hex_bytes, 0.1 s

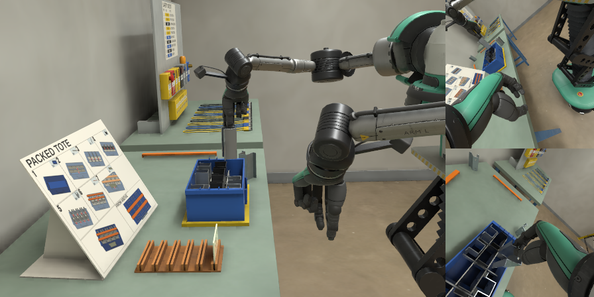R 8 286 1344, -4 100 -1, -6 0 100, 0, tips 15 40 124, 24 50 125, 6 52 125, -10 43 56, -22 42 51. L 167 338 743, 3 100 3, 2 3 -100, 23, tips 15 -28 124, 24 -66 125, 6 -66 125, -10 -40 66, -21 -39 59. Base. Camera 507, -1 25 97, 100 4 0

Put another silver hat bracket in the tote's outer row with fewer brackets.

7CF7F785E7FA80E8A8FFF800800800800800800800800800800800800800800800800800800800800800C15800800800800800800800800800800800800800800800800800800
